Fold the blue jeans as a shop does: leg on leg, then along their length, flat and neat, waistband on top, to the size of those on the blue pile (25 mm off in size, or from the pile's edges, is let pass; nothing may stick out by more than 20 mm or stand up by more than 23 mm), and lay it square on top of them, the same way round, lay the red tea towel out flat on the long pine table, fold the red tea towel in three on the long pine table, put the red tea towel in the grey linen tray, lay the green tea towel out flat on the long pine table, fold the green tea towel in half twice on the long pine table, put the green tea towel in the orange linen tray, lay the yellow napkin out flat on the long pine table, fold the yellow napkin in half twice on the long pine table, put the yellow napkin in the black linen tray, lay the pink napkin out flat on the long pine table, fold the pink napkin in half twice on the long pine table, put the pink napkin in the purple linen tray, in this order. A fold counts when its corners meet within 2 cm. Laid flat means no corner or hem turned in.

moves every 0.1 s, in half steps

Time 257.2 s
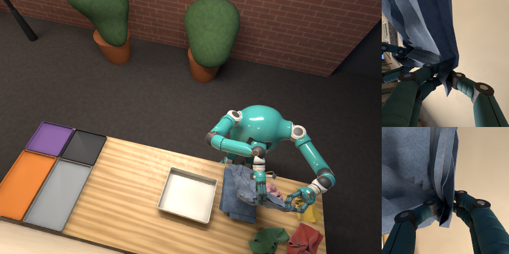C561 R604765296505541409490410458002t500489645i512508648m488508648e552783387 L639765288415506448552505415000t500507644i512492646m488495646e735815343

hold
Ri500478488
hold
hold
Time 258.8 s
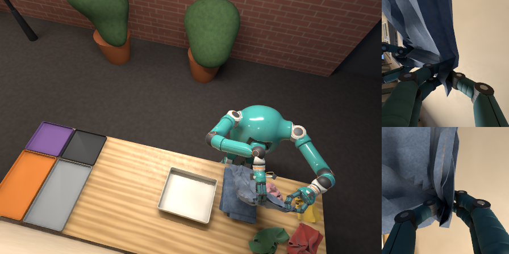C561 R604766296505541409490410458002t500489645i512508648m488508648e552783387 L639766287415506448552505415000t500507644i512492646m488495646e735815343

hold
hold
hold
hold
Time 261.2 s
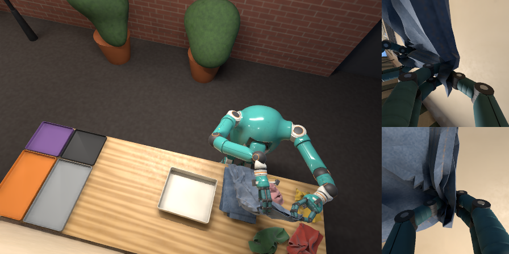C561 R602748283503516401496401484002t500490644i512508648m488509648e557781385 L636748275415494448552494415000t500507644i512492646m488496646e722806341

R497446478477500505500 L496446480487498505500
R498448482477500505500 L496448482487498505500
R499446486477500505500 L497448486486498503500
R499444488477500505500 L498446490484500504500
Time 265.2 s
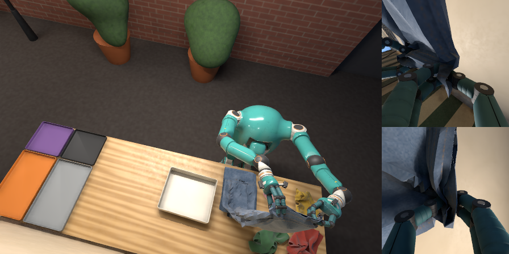C561 R601712277504471404507405529001t500491643i512509648m488509649e568776382 L635712269417470453555470422000t500507644i512492646m488496646e699778351

hold
hold
hold
hold
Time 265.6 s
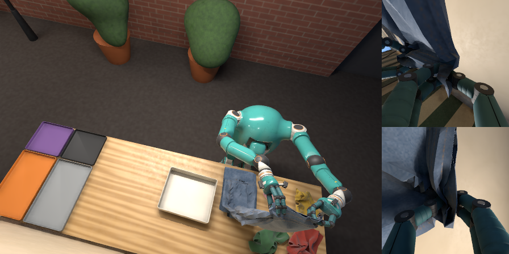C561 R601712277504471404507405529001t500491643i512509648m488509649e568776382 L635712269417470453555470422000t500507644i512492646m488496646e699778351

hold
hold
hold
hold
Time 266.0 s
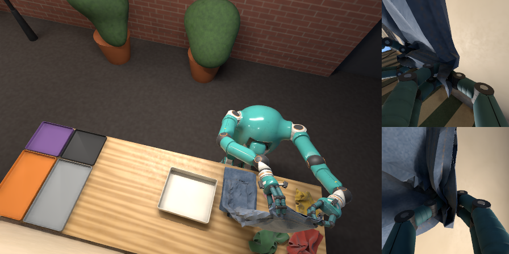C561 R601712277504471404507405529001t500491643i512509648m488509649e568776382 L635712269417470453555470422000t500507644i512492646m488496646e699778351

hold
hold
hold
hold
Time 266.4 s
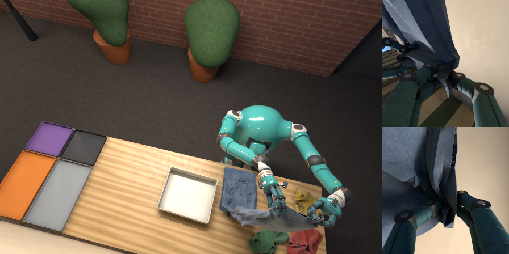C561 R601712277504471404507405529001t500491643i512509648m488509649e568776382 L635712269417470453555470422000t500507644i512492646m488496646e699778351

hold
hold
hold
hold
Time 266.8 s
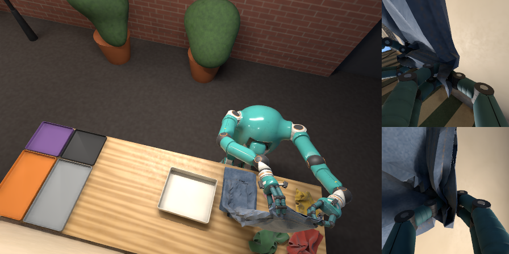C561 R601712277504471404507405529001t500491643i512509648m488509649e568776382 L635712269417470453555470422000t500507644i512492646m488496646e699778351

hold
B496500500
B484499498
B469498497
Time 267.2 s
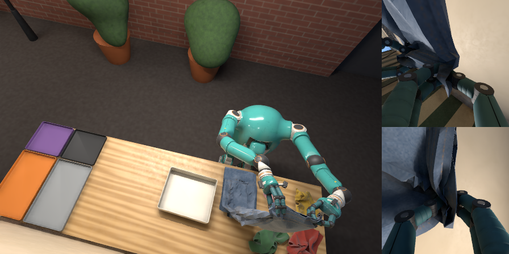C561 R600713277504471404507405529001t500491643i512509648m488509649e568776385 L635713269417470453554471421000t500507644i512492646m488496646e699778353

B458498496
B456498496
B465498496
B482499498
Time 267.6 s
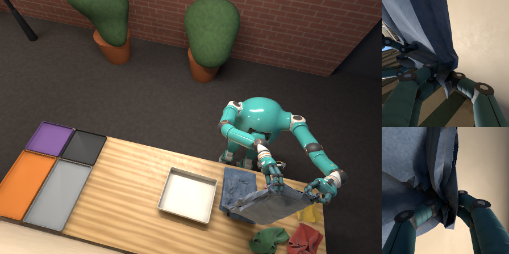C561 R602710300503470405507405530001t500491643i512509648m488509649e570776403 L636710292416469455554470421000t500507644i512492646m488496646e701778370

hold
hold
hold
hold
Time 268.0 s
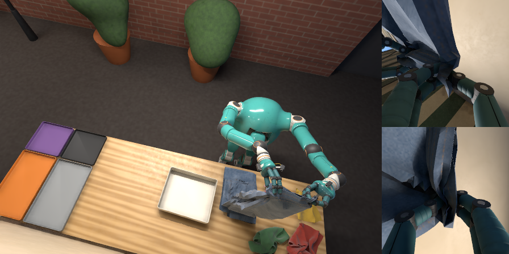C561 R601713296503471404507404529001t500491643i512509648m488509649e570776404 L635713288416470454553471421000t500507644i512492646m488496646e701779370

hold
hold
hold
hold
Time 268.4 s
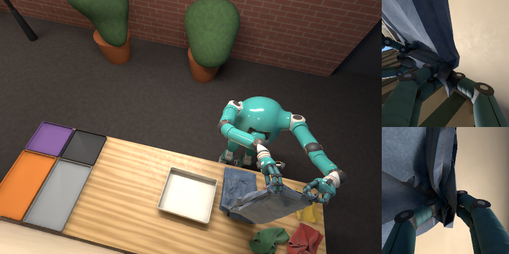C561 R602712298503471404507405529001t500491643i512509648m488509649e570776404 L636712289416470455553470421000t500507644i512492646m488496646e701778371

hold
R501498506500500500500 L501496506
L500500502
hold
